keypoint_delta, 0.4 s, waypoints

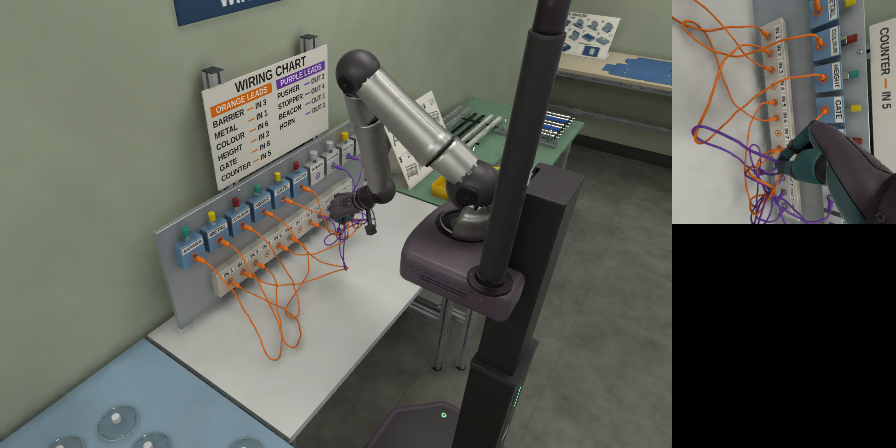R 20 867 1242, 7 82 57, -100 4 7, 0, tips 10 45 125, 19 49 125, 6 45 64, -10 42 56, -22 42 51. Base. Camera 1055, 0 58 82, 100 0 0

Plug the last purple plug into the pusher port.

R521490463524496497524501497t506517494i501485493m500499499r500501499l500500500 B500500500
